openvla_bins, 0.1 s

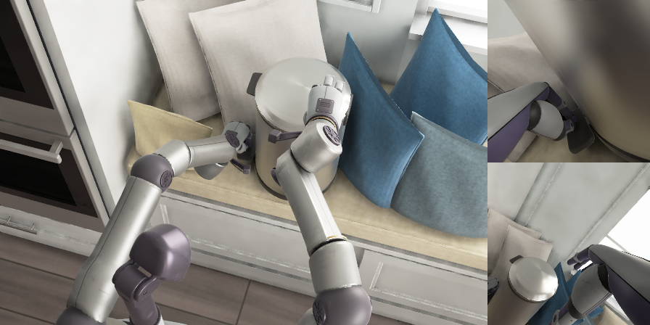R 161 -103 1540, 9 20 98, 20 -96 18, 106, tips 16 -12 136, 28 115 137, 6 116 138, -18 116 134. L 6 -52 2110, 21 24 95, -30 94 -18, 0, tips 16 -50 135, 23 -57 138, 5 -54 137, -12 -56 134. Camera 2486, -1 -52 -85

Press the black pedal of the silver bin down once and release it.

128 128 128 128 128 128 255 128 128 128 128 128 128 128 128 128 128 128 128 129 130 133 128 128 128 1 128 128 128 128 128 128 128 128 128 128 128 128
